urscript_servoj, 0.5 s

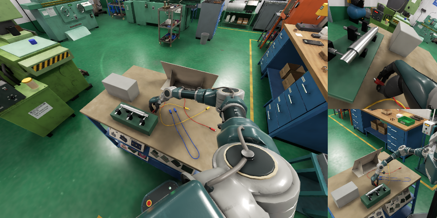R joints 55 53 -80 76 98 -33 -16, 585 -222 36, -12 20 -97, 88 48 -1, 10, tips 15 31 125, 24 57 126, 6 56 125, -10 42 56, -22 42 51. Torso joints 825. Base. Head -30 52. Camera 119 -43 689, 53 -30 -79, -50 -87 0
servoj([0.9675, 0.9195, -1.4015, 1.3207, 1.7061, -0.5805, -0.2804])
rq_move(229)
set_thumb([0.015, 0.031, 0.125])
set_index([0.024, 0.057, 0.126])
set_middle([0.006, 0.056, 0.125])
set_ring([-0.010, 0.042, 0.056])
set_little([-0.022, 0.042, 0.051])
set_torso([0.825])
set_base([0.000, 0.000, 0.0000])
set_head([-0.5224, 0.9085])

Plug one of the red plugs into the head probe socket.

servoj([0.9180, 0.8687, -1.2805, 1.1609, 1.9694, -0.7671, -0.6093])
rq_move(255)
set_thumb([0.017, 0.048, 0.120])
set_index([0.022, 0.048, 0.123])
set_middle([0.005, 0.048, 0.121])
set_ring([-0.011, 0.043, 0.056])
set_little([-0.021, 0.042, 0.051])
set_head([-0.5202, 0.9083])
